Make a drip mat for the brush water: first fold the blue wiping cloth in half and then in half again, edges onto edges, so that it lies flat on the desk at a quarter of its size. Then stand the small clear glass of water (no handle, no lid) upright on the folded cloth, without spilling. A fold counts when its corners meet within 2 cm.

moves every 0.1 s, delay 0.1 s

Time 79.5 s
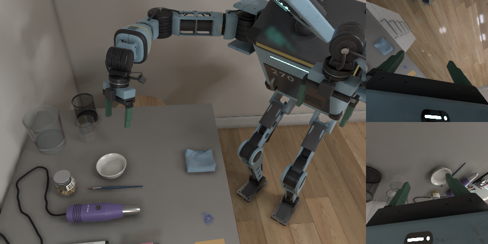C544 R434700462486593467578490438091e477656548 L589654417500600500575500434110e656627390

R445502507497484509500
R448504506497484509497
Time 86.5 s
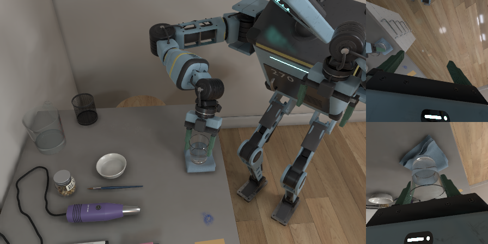C544 R509715437483589458593500462067e480662527 L589654417500600500575500434110e656627390

R500501500
R500503500
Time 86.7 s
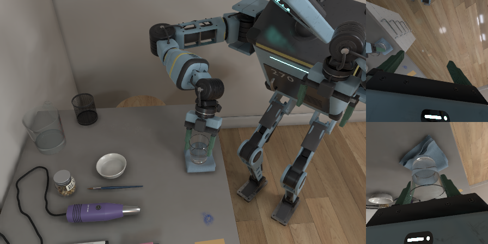C544 R509715437483589458593500462067e480662527 L589654417500600500575500434110e656627390

R500504501
R500504501
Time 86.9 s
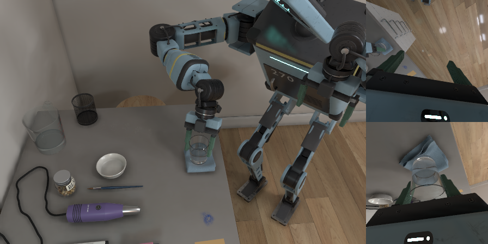C544 R509716437483589458593500462067e480662527 L589654417500600500575500434110e656627390

R500504500
R500504500
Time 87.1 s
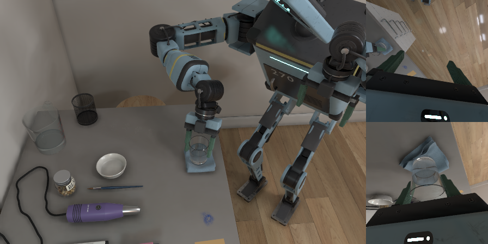C544 R509717437483589458593500462067e480663527 L589654417500600500575500434110e656627390

R501504500
R500499500
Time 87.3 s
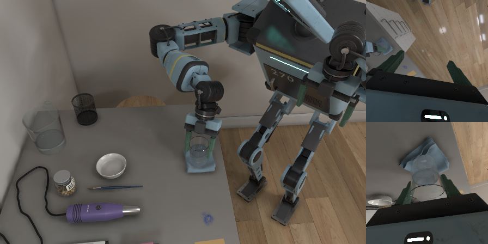C544 R509717437482589458593500462067e480663527 L589654417500600500575500434110e656627390

hold
hold
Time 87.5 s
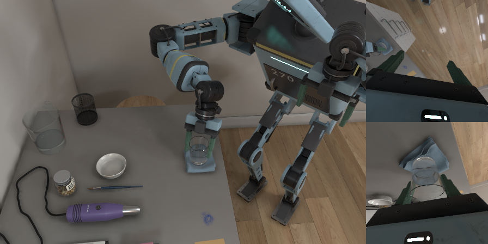C544 R509717437483589458593500462067e480663527 L589654417500600500575500434110e656627390

hold
hold
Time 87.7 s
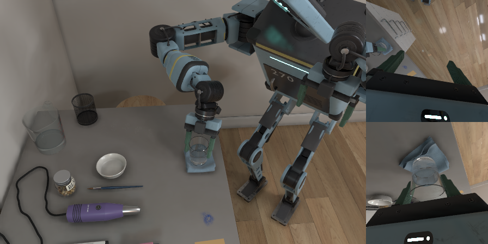C544 R509717437483589458593500462067e480663527 L589654417500600500575500434110e656627390

hold
R500500500500500500520
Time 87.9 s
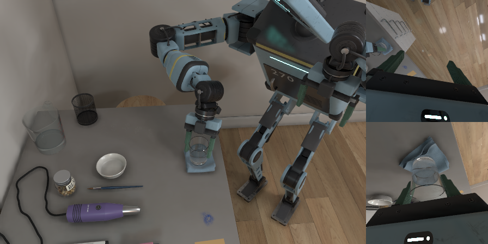C544 R509717437483589458593500462067e480663527 L589654417500600500575500434110e656627390

hold
hold
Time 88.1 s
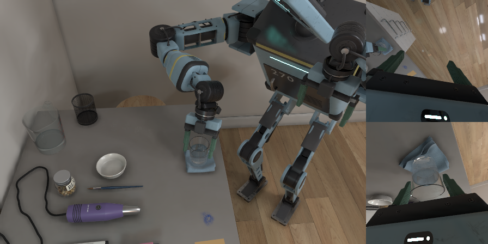C544 R509717437483589458593500462087e480663527 L589654417500600500575500434110e656627390

hold
R501497500
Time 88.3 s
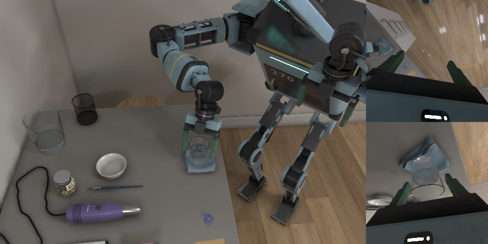C544 R509717437483589458593500462087e480663527 L589654417500600500575500434110e656627390

R501487500
R499475500
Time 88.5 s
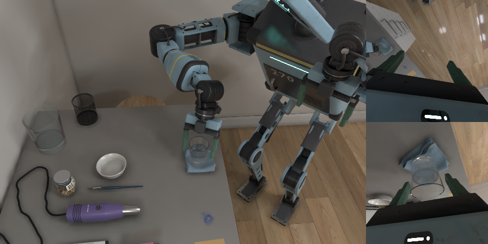C544 R509715437483589458593500462087e480662527 L589654417500600500575500434110e656627390

R497462501
R490458503
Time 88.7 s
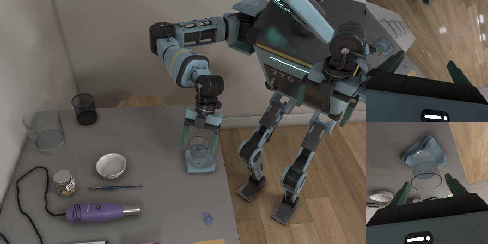C544 R508707437483589458593500462087e480659527 L589654417500600500575500434110e656627390

R473468507e496482519
R458481512
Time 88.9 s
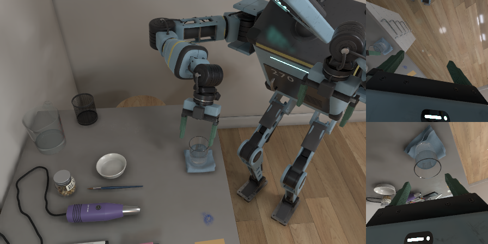C544 R503699439483589458593500462087e479654531 L589654417500600500575501434110e656627390

R451488514
R453491512
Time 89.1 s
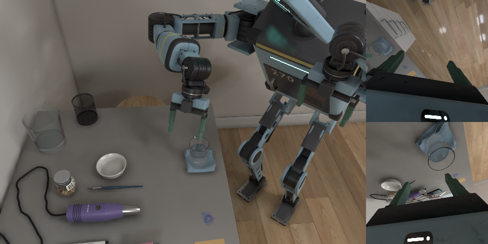C544 R493696442483589458593500462087e478654538 L589654417500600500575500434110e656628390

R461493510
R472494508
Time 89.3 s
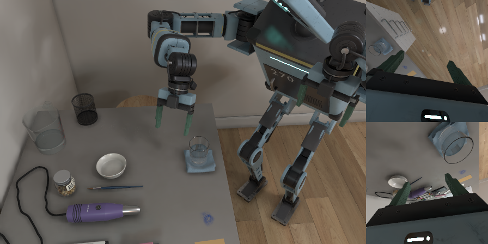C544 R484695445483589458593500462087e477654543 L589654417500600500575500434110e656627390

R486497504
R496500501
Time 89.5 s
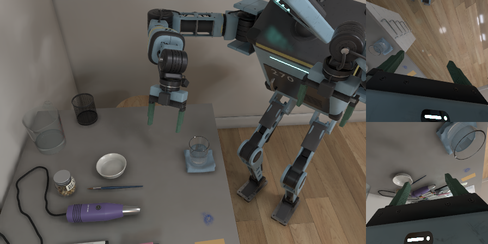C544 R480694446483589458593500462087e477655544 L589654417500600500575500434110e656627390

hold
R500500500
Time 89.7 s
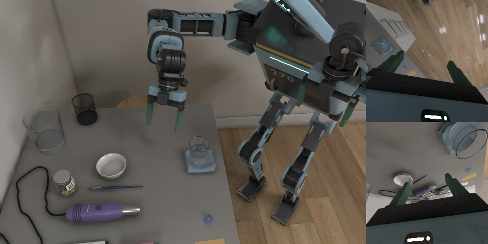C544 R480694446483589458593500462087e477655544 L589654417500600500575500434110e656627390

hold
hold
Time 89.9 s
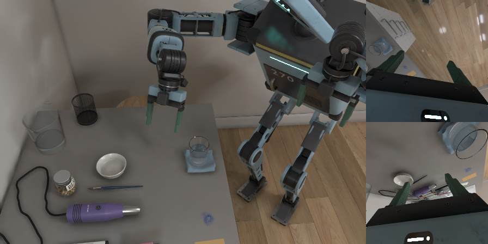C544 R480694446483589458593500462087e477655544 L589654417500600500575500434110e656627390

hold
hold
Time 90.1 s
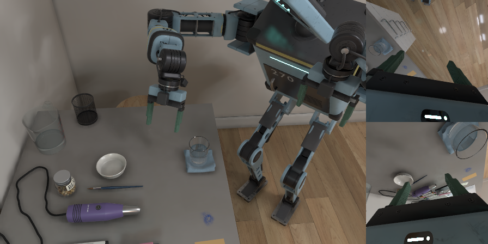C544 R480694446483589458593500462087e477655544 L589654417500600500575500434110e656627390

hold
hold
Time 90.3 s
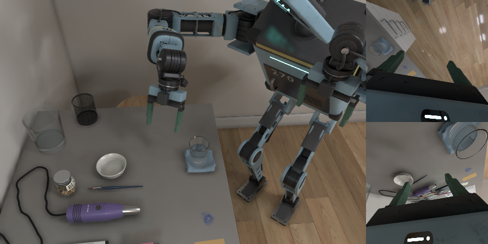C544 R480694446483589458593500462087e477655544 L589654417500600500575500434110e656627390

done
